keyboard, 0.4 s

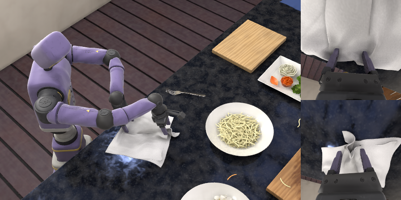R -16 1378 1030, 23 97 -6, -23 0 -97, 46. L -191 1425 1090, 20 98 -7, -32 0 -95, 59. Camera 1440, -5 75 65, 100 6 0

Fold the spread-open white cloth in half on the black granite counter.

R> r20 w1 L> d3 w9 z5
